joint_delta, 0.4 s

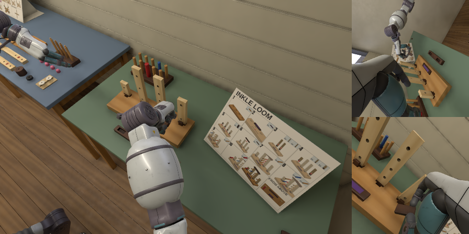R joints 118 40 -73 109 53 -78 42, 809 -66 937, 15 -11 -98, 92 38 9, 9, tips 25 36 133, 26 76 135, 9 56 79. L joints 153 94 -93 118 119 -62 -67, 612 429 1080, 58 0 -82, -14 98 -10, 37, tips 21 -19 153, 21 -97 155, 9 -54 93. Torso joints 282. Base. Camera 545 -456 1637, 36 46 -81, 76 -65 -3

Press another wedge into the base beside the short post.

R523461485496532528353491t500505499i501494497m500500500 Lt500500500i500500500m500500500
